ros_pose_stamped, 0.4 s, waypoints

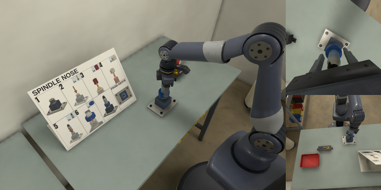R 509 98 117, 0 0 -100, -81 59 0, 65. Base. Camera 66 616 800, 52 -44 -73, -65 -76 0
pose: {position: {x: 0.5085, y: 0.0984, z: 0.1167}, orientation: {x: -0.451, y: 0.892, z: 0.001, w: 0.001}}
gripper: {position: 0.0647}
base: {forward: 0.0000, left: 0.0000, turn_left: 0.000}

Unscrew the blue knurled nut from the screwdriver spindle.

pose: {position: {x: 0.5088, y: 0.0983, z: 0.1157}, orientation: {x: -0.219, y: 0.976, z: 0.000, w: -0.001}}
base: {forward: -0.0001, left: 0.0002, turn_left: 0.000}
